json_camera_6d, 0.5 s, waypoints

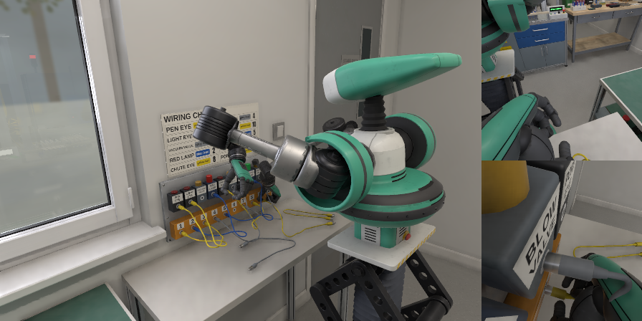R 109 199 1432, -39 83 40, 79 7 61, 11, tips 17 29 106, 17 65 108, 7 44 74, -10 40 66, -21 39 60. L -38 127 999, -41 91 -5, -65 -26 71, 13, tips 18 -27 106, 17 -67 107, 7 -43 74, -10 -40 66, -21 -39 59. Base. Camera 666, -5 -96 -27
{"right": {"position": [0.109, 0.199, 1.432], "rotation": [-0.480, -0.558, 0.677, 0.786, 0.070, 0.615], "gripper": 0.011, "thumb": [0.017, 0.029, 0.106], "index": [0.017, 0.065, 0.108], "middle": [0.007, 0.044, 0.074], "ring": [-0.010, 0.040, 0.066], "little": [-0.021, 0.039, 0.060]}, "left": {"position": [-0.038, 0.127, 0.999], "rotation": [-0.635, -0.326, -0.701, -0.654, -0.256, 0.712], "gripper": 0.013, "thumb": [0.018, -0.027, 0.106], "index": [0.017, -0.067, 0.107], "middle": [0.007, -0.043, 0.074], "ring": [-0.010, -0.040, 0.066], "little": [-0.021, -0.039, 0.059]}, "base": [0.000, 0.000, 0.000]}

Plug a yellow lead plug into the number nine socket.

{"right": {"position": [0.114, 0.189, 1.423], "rotation": [-0.481, -0.554, 0.680, 0.786, 0.071, 0.614], "gripper": 0.011, "thumb": [0.018, 0.029, 0.106], "index": [0.018, 0.065, 0.108], "middle": [0.007, 0.044, 0.074], "ring": [-0.010, 0.040, 0.066], "little": [-0.021, 0.039, 0.060]}, "left": {"position": [-0.038, 0.127, 0.999], "rotation": [-0.634, -0.326, -0.701, -0.654, -0.256, 0.712], "gripper": 0.013, "thumb": [0.017, -0.027, 0.106], "index": [0.017, -0.066, 0.108], "middle": [0.007, -0.044, 0.073], "ring": [-0.010, -0.040, 0.066], "little": [-0.022, -0.040, 0.059]}, "base": [0.000, 0.000, 0.000]}
